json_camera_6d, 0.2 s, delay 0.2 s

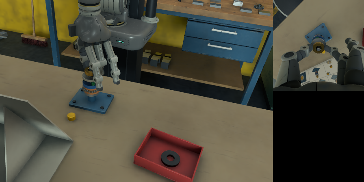R -143 -76 808, -8 81 59, 63 50 -60, 35, tips 0 -30 175, 30 94 176, 0 28 177, -30 95 176. Camera 565, 8 -80 -59
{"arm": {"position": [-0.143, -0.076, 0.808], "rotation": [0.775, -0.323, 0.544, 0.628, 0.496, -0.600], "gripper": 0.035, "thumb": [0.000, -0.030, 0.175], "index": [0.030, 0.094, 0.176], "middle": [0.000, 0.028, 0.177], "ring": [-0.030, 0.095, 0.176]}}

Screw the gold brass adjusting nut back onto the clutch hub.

{"arm": {"position": [-0.145, -0.076, 0.809], "rotation": [0.987, 0.146, -0.064, -0.138, 0.578, -0.805], "gripper": 0.020, "thumb": [0.000, -0.013, 0.170], "index": [0.030, 0.094, 0.176], "middle": [0.000, 0.000, 0.168], "ring": [-0.030, 0.095, 0.176]}}
